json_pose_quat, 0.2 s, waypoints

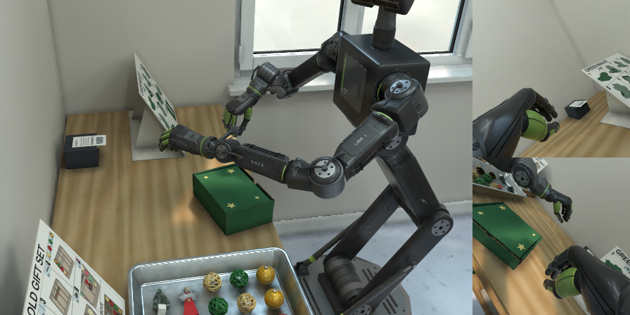R 431 -137 952, 13 5 -99, 92 36 14, 6, tips 14 37 125, 21 57 125, 4 57 125, -13 58 122, -28 60 110. L 668 -20 990, 46 -57 -68, -62 33 -71, 6, tips 15 -36 125, 21 -58 126, 4 -58 126, -12 -58 122, -28 -60 109. Base. Camera 802 1416 1791, -20 -84 -51, -98 22 2
{"right": {"position": [0.431, -0.137, 0.952], "rotation": [0.041, 0.562, 0.824, 0.056], "gripper": 0.006, "thumb": [0.014, 0.037, 0.125], "index": [0.021, 0.057, 0.125], "middle": [0.004, 0.057, 0.125], "ring": [-0.013, 0.058, 0.122], "little": [-0.028, 0.060, 0.110]}, "left": {"position": [0.668, -0.020, 0.990], "rotation": [0.081, -0.422, 0.812, -0.395], "gripper": 0.006, "thumb": [0.015, -0.036, 0.125], "index": [0.021, -0.058, 0.126], "middle": [0.004, -0.058, 0.126], "ring": [-0.012, -0.058, 0.122], "little": [-0.028, -0.060, 0.109]}, "base": [0.000, 0.000, 0.000]}

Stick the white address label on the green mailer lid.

{"right": {"position": [0.430, -0.138, 0.952], "thumb": [0.015, 0.036, 0.125], "index": [0.021, 0.058, 0.126]}, "left": {"position": [0.685, -0.060, 0.991], "rotation": [0.140, -0.318, 0.822, -0.451], "gripper": 0.007, "thumb": [0.015, -0.035, 0.124]}, "base": [0.000, 0.000, 0.001]}
